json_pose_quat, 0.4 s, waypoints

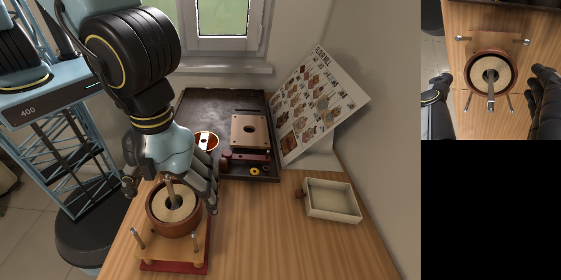R 698 2 1012, 0 0 -100, 85 53 0, 151, tips 0 -88 176, 30 86 178, 0 86 178, -30 86 178. Camera 912 -141 1364, -46 60 -66, 81 59 -3
{"arm": {"position": [0.698, 0.002, 1.012], "rotation": [0.002, 0.486, 0.874, 0.000], "gripper": 0.151, "thumb": [0.000, -0.088, 0.176], "index": [0.030, 0.086, 0.178], "middle": [0.000, 0.086, 0.178], "ring": [-0.030, 0.086, 0.178]}}

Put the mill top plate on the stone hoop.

{"arm": {"position": [0.697, 0.002, 1.105], "rotation": [0.001, 0.486, 0.874, 0.000], "gripper": 0.152, "thumb": [0.000, -0.089, 0.176], "ring": [-0.030, 0.085, 0.178]}}
